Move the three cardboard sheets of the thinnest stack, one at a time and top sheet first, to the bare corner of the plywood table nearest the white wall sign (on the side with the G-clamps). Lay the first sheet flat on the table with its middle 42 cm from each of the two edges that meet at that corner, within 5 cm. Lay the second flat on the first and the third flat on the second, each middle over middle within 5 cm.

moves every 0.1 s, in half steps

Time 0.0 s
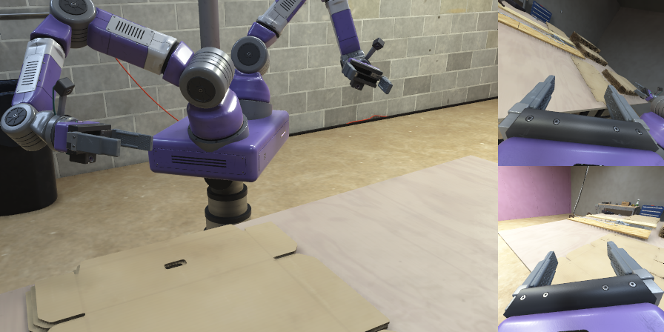C520 R452561437594507468470477407094e403512515 L580557548499507400407463499094e551486622

hold
R500496500 L500496500
R500482500e500484500 L500484500e500484500
R500466500e500466500 L500466500e500466500
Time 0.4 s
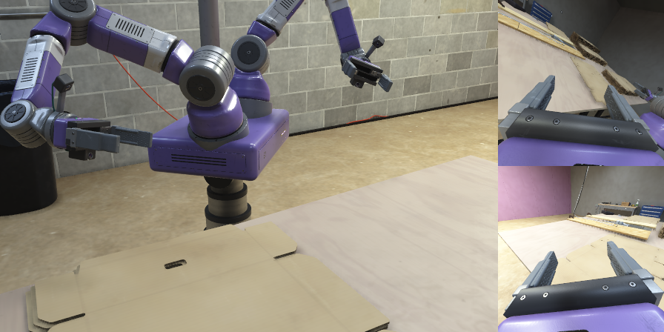C520 R452560437594507468470477407094e403511516 L580555548499507400407463499094e551484622

R500454500e500454500 L500452500e498454500
R500448500e504450502 L500446500e492450502
R500452500e502454502 L500452500e494454502
R500460500e500460500 L500460500e500460500
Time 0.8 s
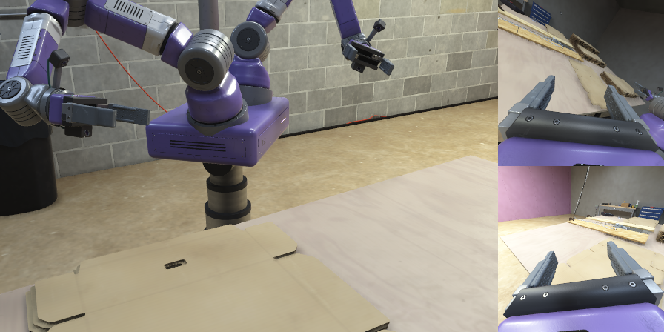C520 R452548437594507468470477407094e404501516 L580544548499507400407463499094e550474623

R500462500e500462500 L500462500e502462500
R500460500e500460500 L500460500e500460500
R500460500e500460500 L500460500e500460500
R500464500e498462500 L500466500e504462498
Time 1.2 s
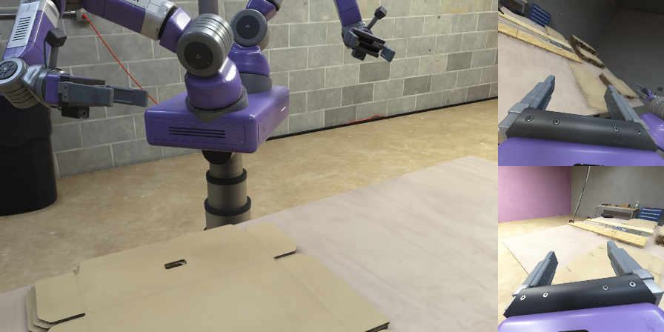C520 R452540437594507468470477407094e404492516 L580535548499507400407463499094e550465623

R500476500e496472498 L500478500e512472497
hold
hold
hold
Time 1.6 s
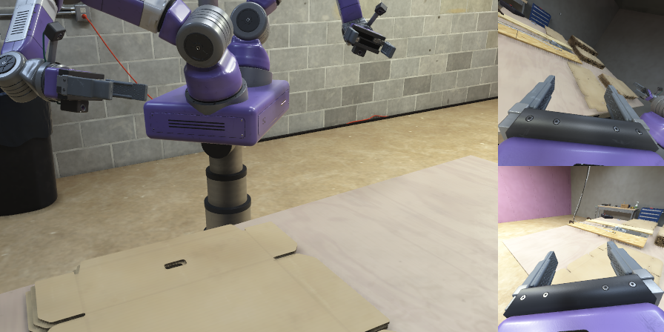C520 R452538437594507468470477407094e403489515 L580534548499507400407463499094e552462622

hold
hold
hold
R498496500498500502500
R496490500496500504500 L500498500
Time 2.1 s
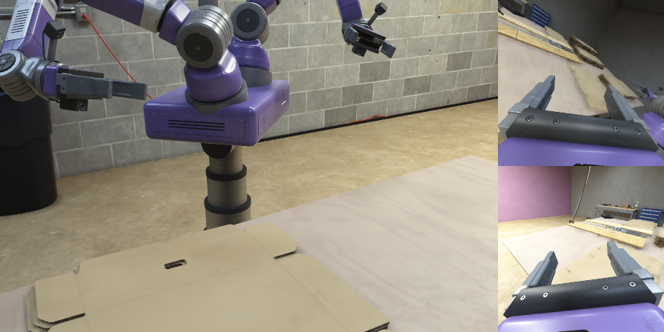C520 R452537437594507468470477407094e403488516 L580533548499507400407463499094e552462622

R492484502492502508500e510480505
R488478501487502511500e516468507
R484470501483502515500e520462509
R484462501481500519500e523458511
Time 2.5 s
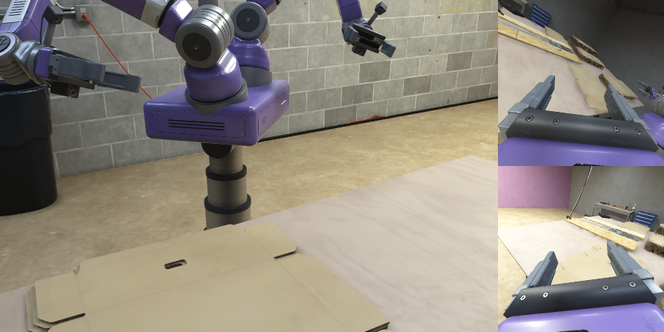C520 R449532437593513466472464411094e406482517 L580533548499507400407463499094e551462622

R484458503477500521500e531450512
R484454503475500525500e540444510
R488450503474498529500e548440509
R492448502472496531500e554438503
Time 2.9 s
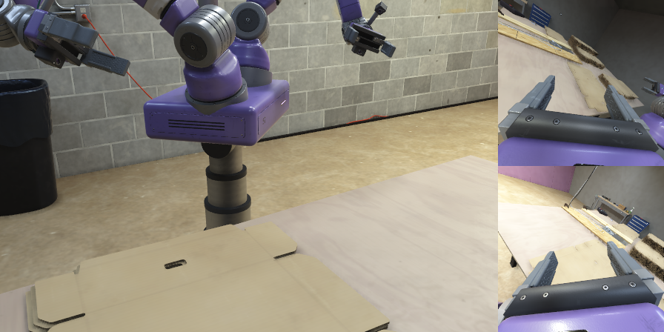C520 R446521438590524463482443420094e415470520 L580533548499507400407463499094e552462622

R496450502470494532500e560438497
R502454500472490535500e569438492
R508460498474488537500e575442482
R514468495474484537500e580446474
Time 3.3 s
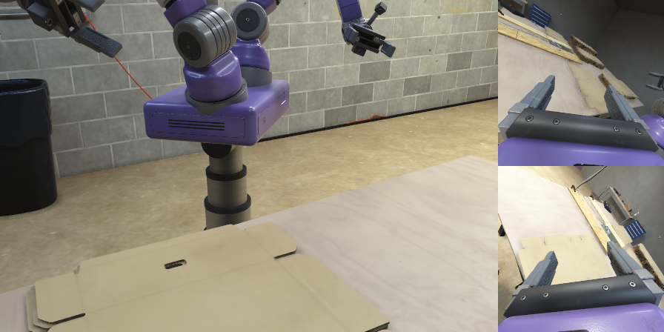C520 R447512438584540463506426433094e430457518 L580533548499507400407463499094e552462622

R520478493476482537500e582454464
R523490489478478535500e585462452
R523504485482476533500e583472440
R523518483486474531500e580482430
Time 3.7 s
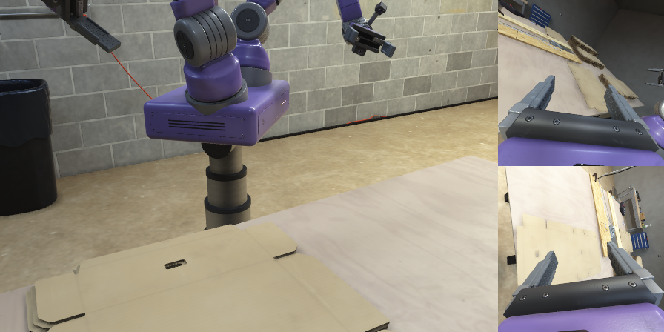C520 R452511435577556469536422448094e448448508 L580533548499507400407463499094e551462622

R521534483489472527500e572494420
R517550483491472522500e563508411
R513564485495472516500e551522405
R505576488497472510500e537536402
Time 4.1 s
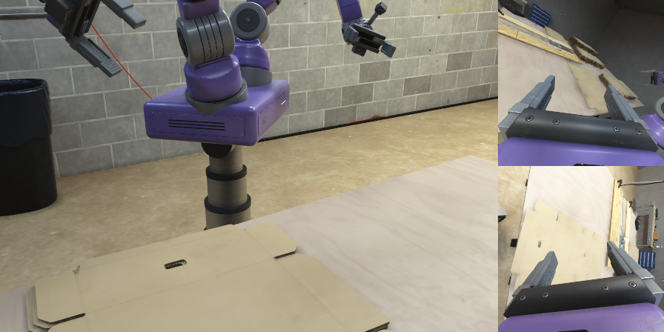C520 R455523432573566481557426463094e462450490 L580533548499507400407463499094e551462622

R498584494498472504500e521548401
R490592499498476500500e505558406
R486596505496480494500e489568411
R483600513497484488500e474576418
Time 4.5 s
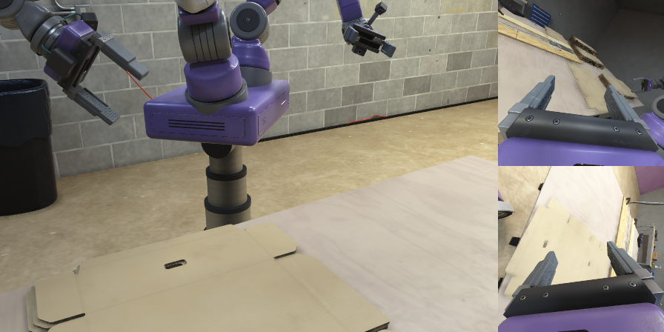C520 R453540432576565492561425473094e463462469 L580533548499507400407463499094e551462622

R481602519497488484500e460582430
R481600523495492480500e449588441
R483596525493498478500e442588455
R487590527493502476500e438586469 L500500500
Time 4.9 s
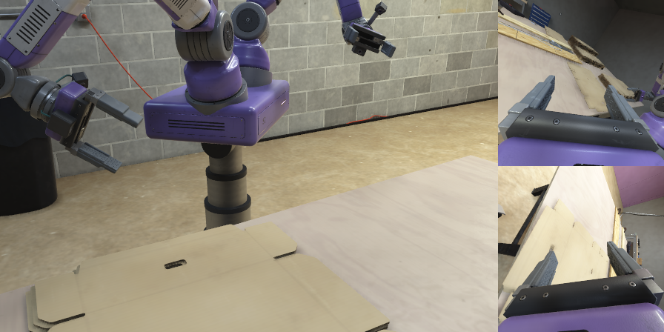C520 R449564437586550494548415480094e453481456 L580533548499507400407463499094e551462622

R488584529493506474500e433588480
R490578530491508473500e432586490
R492572528489512473500e432582502
R495562526487516475500e435576511
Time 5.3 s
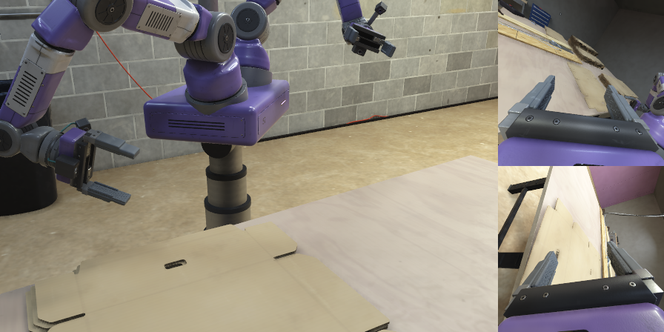C520 R447580443594530485528405484094e438500453 L580533548499507400407463499094e552462622

R497554524487518477500e443568517
R497546520487518479500e445566523
R495540518487518481500e448562527
R495534516487518483500e456554528
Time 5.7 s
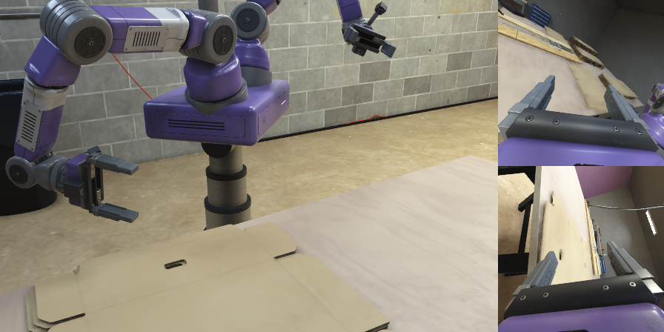C520 R446589447595515472513401490094e426514458 L580533548499507400407463499094e552462622

R495528514489516485500e460546530
R495522512489516489500
R495516510490514491500
R496512508492512492500
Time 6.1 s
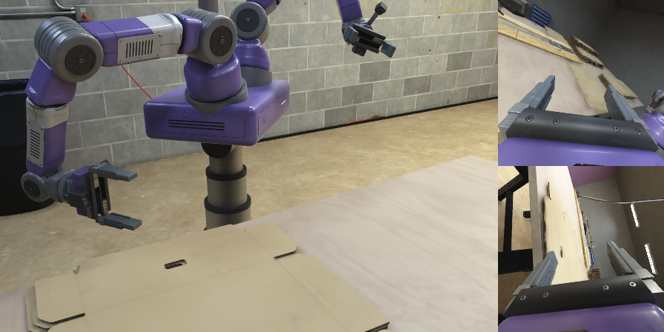C520 R445594450592504460503400498094e419523463 L580533548499507400407463499094e552462622

R498510504494508494500
R498506502e489508511
R500502500500502500500
hold
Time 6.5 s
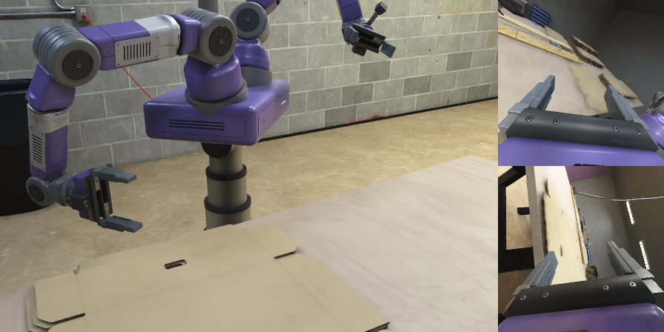C520 R445595450590500456500400500094e417525466 L580533548499507400407463499094e552462622

hold
R504526504500500500482
R512556507
R518584507
